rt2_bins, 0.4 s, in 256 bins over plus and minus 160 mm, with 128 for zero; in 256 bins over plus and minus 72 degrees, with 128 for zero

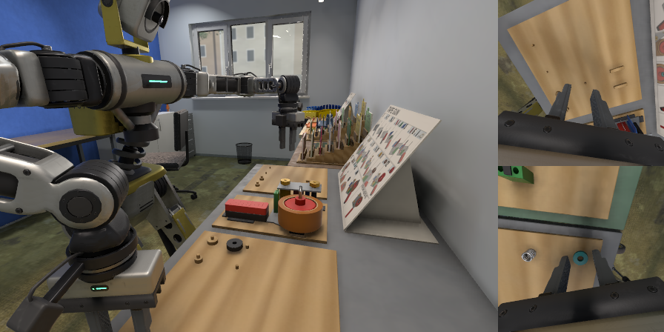R 308 -400 13, 0 0 -100, -94 -35 0, 38. L 404 291 121, 0 1 -100, 85 -53 0, 33. Base. Camera 542 -583 323, -29 91 -30, 95 30 -2

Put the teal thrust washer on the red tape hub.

0 128 128 126 128 128 128 255 128 128 128 128 128 128 178 128 128 128
